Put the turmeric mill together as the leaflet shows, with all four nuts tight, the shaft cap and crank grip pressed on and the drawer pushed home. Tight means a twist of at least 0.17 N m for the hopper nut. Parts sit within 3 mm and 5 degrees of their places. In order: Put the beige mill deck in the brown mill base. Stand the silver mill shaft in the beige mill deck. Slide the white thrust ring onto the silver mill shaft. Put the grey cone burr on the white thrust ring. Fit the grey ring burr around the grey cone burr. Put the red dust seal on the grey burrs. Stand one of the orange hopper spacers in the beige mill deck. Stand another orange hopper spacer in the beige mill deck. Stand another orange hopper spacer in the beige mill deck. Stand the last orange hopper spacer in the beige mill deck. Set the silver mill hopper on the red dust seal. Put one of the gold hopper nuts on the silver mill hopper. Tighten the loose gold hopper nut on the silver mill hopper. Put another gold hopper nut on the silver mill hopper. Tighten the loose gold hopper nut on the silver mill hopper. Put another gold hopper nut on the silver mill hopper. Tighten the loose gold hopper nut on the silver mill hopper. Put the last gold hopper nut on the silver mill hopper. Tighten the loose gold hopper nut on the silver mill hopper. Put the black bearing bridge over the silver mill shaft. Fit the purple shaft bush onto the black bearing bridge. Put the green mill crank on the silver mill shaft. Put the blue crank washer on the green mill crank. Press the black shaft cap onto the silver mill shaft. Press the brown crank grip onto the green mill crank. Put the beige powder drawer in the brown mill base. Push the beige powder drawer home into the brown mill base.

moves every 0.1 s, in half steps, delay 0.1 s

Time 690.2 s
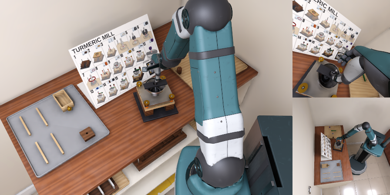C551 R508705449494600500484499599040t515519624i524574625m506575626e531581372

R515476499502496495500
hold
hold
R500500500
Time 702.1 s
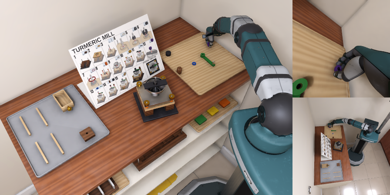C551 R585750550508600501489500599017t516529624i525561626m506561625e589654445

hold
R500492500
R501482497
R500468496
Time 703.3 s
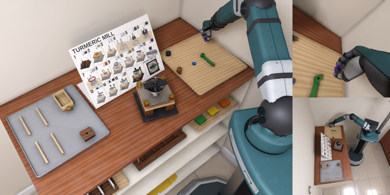C551 R574727533507600503482499598017t515529624i525561626m506561625e584616437

R450448435497490499500
R450450435498490501500
R449454434498490501500
R446460431498488501500
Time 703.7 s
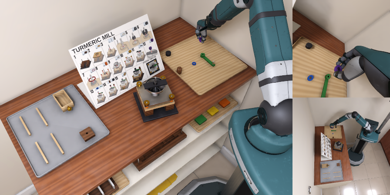C551 R564716519507600503475499597017t515529624i525561626m506561625e580601428

R440470429498488501500
R439478430498486501500
R439484430497486499500t501508498i498495498m500496499
R438486428497486499500
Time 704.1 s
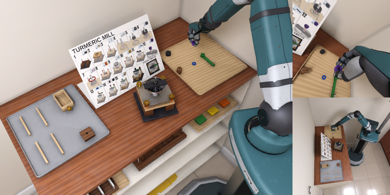C551 R551711504507600503466499594017t515529624i524561626m506561625e575592420

R438486428498486501500
R437484426500484500500
R437484426500484500500
R437484426498482501500
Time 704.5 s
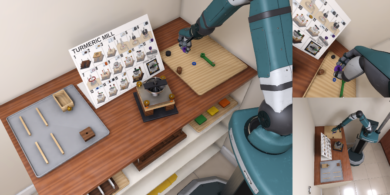C551 R539708488506600504455499589017t516529624i524561625m506561625e571586411

R437484426498482501500
R437484426498482501500
R435486427498482501500
R437490426500480500500
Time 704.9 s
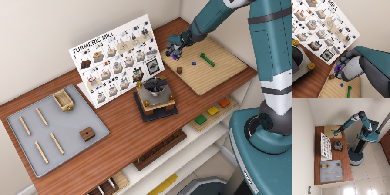C551 R526704473506600505444499583017t516529624i524561625m506561625e567581403

R439494426500480500500
R443500430498482501500
R448504436498484501500
R456506446498486501500
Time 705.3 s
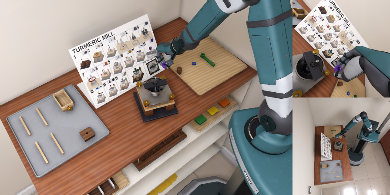C551 R515704459505600506433499574017t516529624i524561625m506561625e563579397

R461506452500488500500t501507498i500496499m500497499
R468506462500490500500t501506498i500497499m500498499
R476506469500492500500
R482506478500494500500
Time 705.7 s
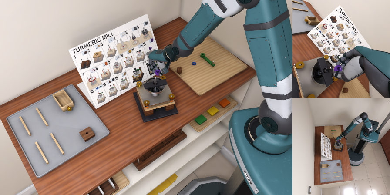C551 R508705451505600506428499569017t516529624i524561625m506561625e560579394

R488504486t500506499
R494500492498498501500
hold
hold
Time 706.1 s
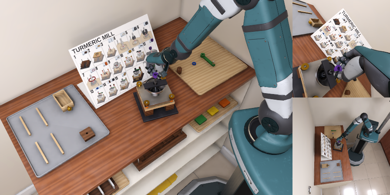C551 R507706449505600506426499568017t516529624i524561625m506561625e560579394

hold
R500502500500500500500
R500506500
R500510500
R500512500
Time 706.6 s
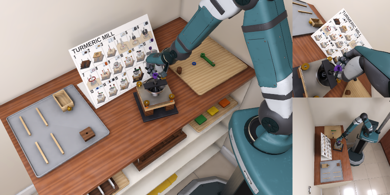C551 R507707449505600506426500568017t516529624i524561625m506561625e559579394

R500512500
R500512500
R500512500
R500510500
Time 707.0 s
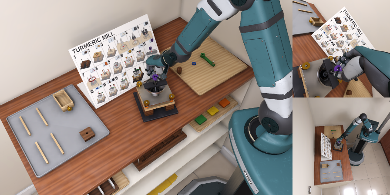C551 R507709449505600506426500568017t516529624i524561625m506561625e558581396

R500510500
R500512500
R500512500
R500512500
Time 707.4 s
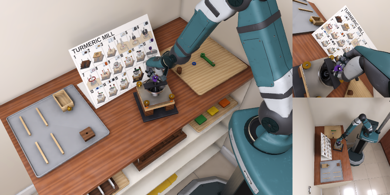C551 R507712449505600506426499568017t516529624i524561625m506561625e556582397

R500512500
R500508500
hold
hold
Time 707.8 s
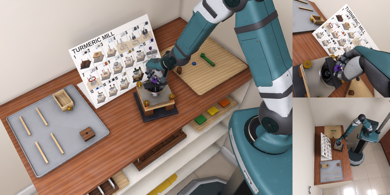C551 R507714449505600506426499568017t516529624i524561625m506561625e556583398

hold
R502502499
hold
R502502499
R500502500
R500504500
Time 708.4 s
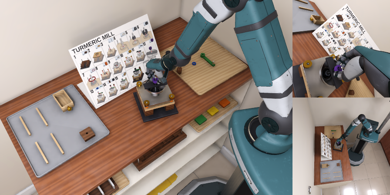C551 R507714449505600506426499568017t516529624i524561625m506561625e555583399

R500504500
R500504500
hold
R500502500
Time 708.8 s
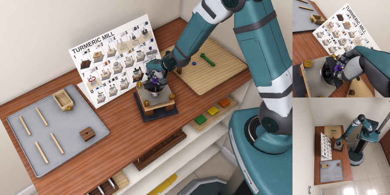C551 R507715449505600506426499568017t516529624i524561625m506561625e555584399

R500504500
R500504500
R500504500
R500504500
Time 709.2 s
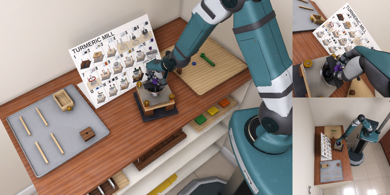C551 R507716449505600506426499568017t516529624i524561625m506561625e555584400

R500504500
hold
R500504500
hold
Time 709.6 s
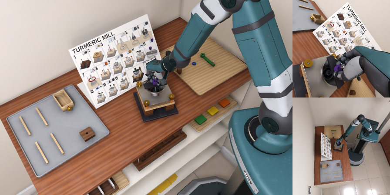C551 R507716449505600506426499568017t516529624i524561625m506561625e554585400

R500504500
hold
R500502500
R500502500
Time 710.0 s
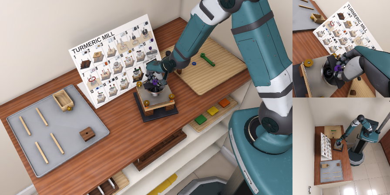C551 R507717449505600506426499568017t516529624i524561625m506561625e554585400

R500504500
hold
R500500500
hold
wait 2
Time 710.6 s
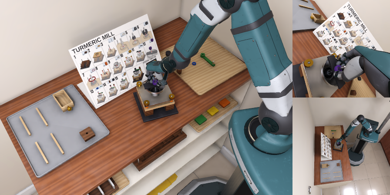C551 R507717449505600506426499568017t516529624i524561625m506561625e554585401

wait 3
Rt499506499i499497500
R502500499t500503499i500499500m500499500
Rt501500500i500501500m500501500
Rt501498500i500502500m500502500
R500500500t500495500i500504500m500504500
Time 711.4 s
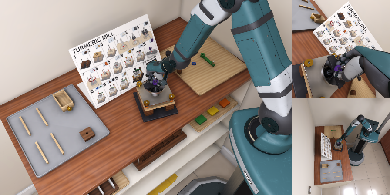C551 R507717449505600506426499568019t516528624i525562625m506562626e554585401

Rt500492500i500509500m500510500
Rt499494500i500510500m500510500
Rt500498500i499509500m500506500
Ri499502500m500501500
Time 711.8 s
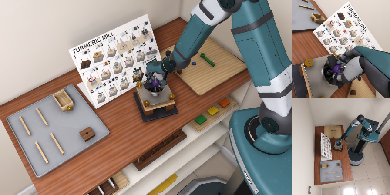C551 R507717449505600506426499568034t515522624i524571625m506571626e554585400

R500498500t499500500i499500500m500500499
R500496500t500499500i500499500m500501500
R500490500
R500480500t500499500
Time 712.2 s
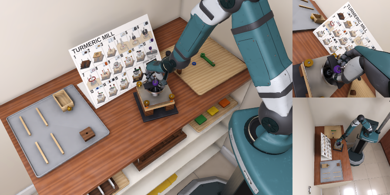C551 R507717449505600506426499568035t515522624i524572625m506572625e554585400

R500470500
R500460500
R502458504498502501500
R504460507496506502500
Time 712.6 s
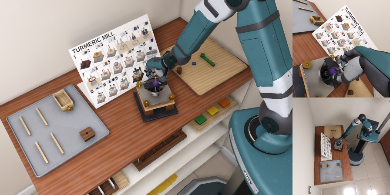C551 R507710449505600506427499568036t515521624i524572625m506573626e558580396

R510468515496514504500
R518476527495520507500
R517486525495518507500
hold
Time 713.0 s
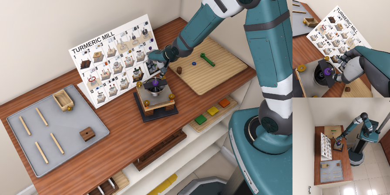C551 R509703453501600502434499575036t515521624i524572625m506573626e562578394

hold
R503500501
R508500507500502500500
R514502515498506501500
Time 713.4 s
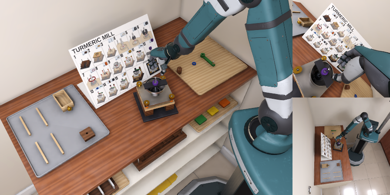C551 R510703453500600501436499577036t515521624i524572625m506573626e562578395

R522506527499512503500
R531508540499516503500
R542508553497520504500
R551508562497524504500
